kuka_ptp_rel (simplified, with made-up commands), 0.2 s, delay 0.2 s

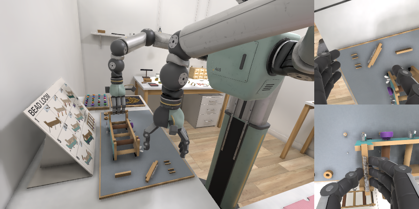R joints 101 43 -112 92 -72 11 52, 566 -261 117, -1 8 -100, 6 100 8, 5, tips 0 -13 144, 23 11 146, 0 10 146, -23 10 146. L joints 112 27 -118 108 -67 13 -37, 499 126 150, 0 0 -100, 89 -45 0, 97, tips 0 58 145, 23 -57 147, 0 -57 147, -23 -57 146. Torso joints 757. Camera 720 466 456, -43 -82 -37, -90 43 9

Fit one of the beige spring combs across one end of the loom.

R: PTP_REL {A1 -0.27, A2 -0.03, A3 -0.05, A4 -0.14, A5 0.21, A6 -0.15, A7 -0.09}
R: GRIP(0.0)
L: GRIP(96.8)
